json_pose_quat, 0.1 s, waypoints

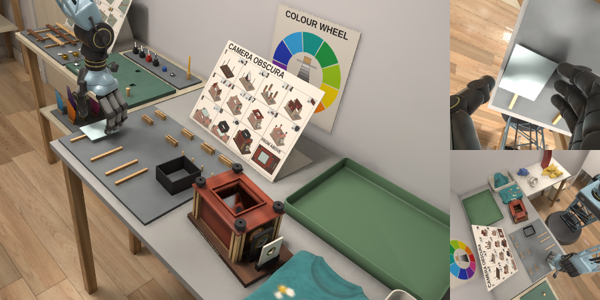R 605 241 65, -2 5 -100, 32 -95 -5, 95, tips 0 -61 176, 30 58 178, 0 58 178, -30 58 178. Camera 55 -749 768, 62 52 -59, 69 -72 10
{"arm": {"position": [0.605, 0.241, 0.065], "rotation": [0.026, -0.987, -0.160, 0.006], "gripper": 0.095, "thumb": [0.000, -0.061, 0.176], "index": [0.030, 0.058, 0.178], "middle": [0.000, 0.058, 0.178], "ring": [-0.030, 0.058, 0.178]}}

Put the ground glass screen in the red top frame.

{"arm": {"position": [0.604, 0.240, 0.061], "rotation": [-0.006, -1.000, 0.028, 0.001], "index": [0.030, 0.059, 0.178]}}
